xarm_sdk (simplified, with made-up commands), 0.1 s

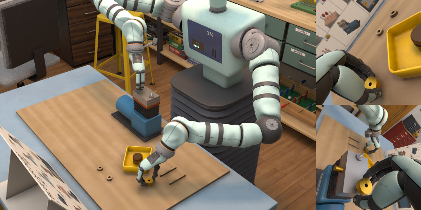R 400 -32 1002, 0 -2 -100, 55 84 -2, 31, tips 13 19 104, 19 62 105, 3 61 105. L 572 240 826, 1 0 -100, -98 19 -1, 21, tips 13 -22 104, 17 -55 105, 4 -56 105. Base. Camera 1162 1010 1767, -53 -65 -55, -78 63 1
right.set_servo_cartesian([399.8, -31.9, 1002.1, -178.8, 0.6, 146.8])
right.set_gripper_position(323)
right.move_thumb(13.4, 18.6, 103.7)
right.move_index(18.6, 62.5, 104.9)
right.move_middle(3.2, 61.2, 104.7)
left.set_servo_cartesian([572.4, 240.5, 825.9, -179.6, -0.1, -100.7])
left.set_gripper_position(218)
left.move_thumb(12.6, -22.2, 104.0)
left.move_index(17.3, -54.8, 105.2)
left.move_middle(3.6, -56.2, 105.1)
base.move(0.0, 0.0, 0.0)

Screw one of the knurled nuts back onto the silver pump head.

right.set_servo_cartesian([401.0, -31.2, 1003.7, -179.7, 0.1, 173.3])
right.set_gripper_position(350)
right.move_thumb(12.4, 15.6, 104.7)
right.move_index(17.6, 62.5, 105.9)
right.move_middle(3.2, 62.3, 104.7)
left.set_servo_cartesian([572.3, 240.9, 825.8, -179.6, -0.1, -100.7])
left.set_gripper_position(59)
left.move_thumb(13.6, -37.2, 100.0)
left.move_index(17.3, -46.3, 102.4)
left.move_middle(3.7, -50.1, 103.3)
base.move(-0.1, 0.0, 0.0)
